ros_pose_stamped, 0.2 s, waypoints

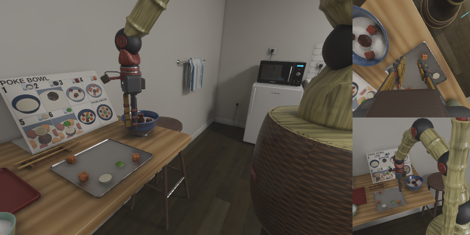R 626 -89 984, 1 0 -100, -57 82 0, 37. Base. Camera 391 498 1242, 12 -93 -35, -99 -13 2
pose: {position: {x: 0.6256, y: -0.0891, z: 0.9842}, orientation: {x: -0.297, y: 0.955, z: 0.000, w: 0.005}}
gripper: {position: 0.0373}
base: {forward: 0.0000, left: 0.0000, turn_left: 0.000}

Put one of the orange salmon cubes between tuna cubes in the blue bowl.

pose: {position: {x: 0.6071, y: -0.0505, z: 0.9637}, orientation: {x: -0.272, y: 0.962, z: 0.004, w: 0.001}}
base: {forward: 0.0003, left: 0.0000, turn_left: 0.000}
